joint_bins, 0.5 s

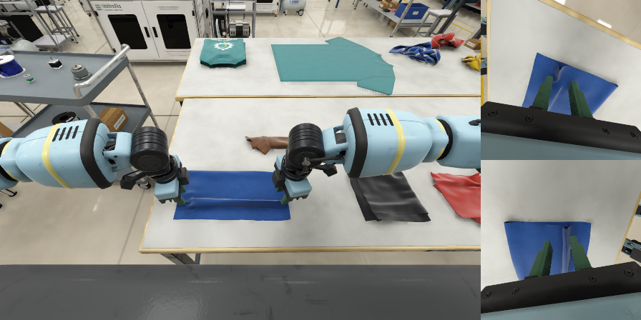R joints 107 35 -106 113 -99 72 157, 417 -123 869, -1 5 -100, -98 -22 0, 31. L joints 99 45 -97 117 75 -77 -7, 415 173 866, 2 -5 -100, 99 15 1, 29. Torso joints 453. Base. Head 0 52. Camera 161 0 1361, 62 0 -79, 0 -100 0

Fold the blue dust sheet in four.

122 129 121 127 116 119 157 62 122 129 123 122 123 136 96 67 128 128 128 128 128 128
